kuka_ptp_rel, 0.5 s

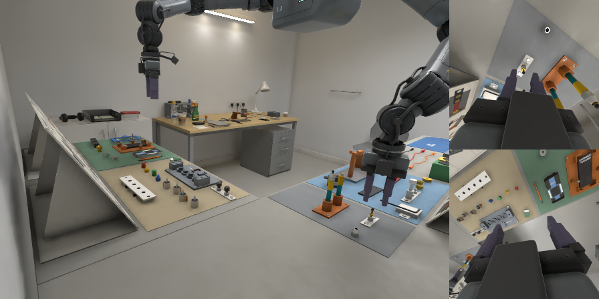R joints 83 19 -108 64 -69 3 137, 577 -161 286, 0 0 -100, 0 -100 0, 94. L joints -48 35 16 97 -47 -38 85, 108 471 75, 1 0 -100, 58 -82 1, 31. Torso joints 730. Base. Camera 719 844 360, -40 -87 -28, -91 40 4

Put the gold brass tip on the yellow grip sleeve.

L: PTP_REL {A1 2.57, A2 -0.60, A3 -2.68, A4 -4.11, A5 2.99, A6 0.68, A7 -3.06}
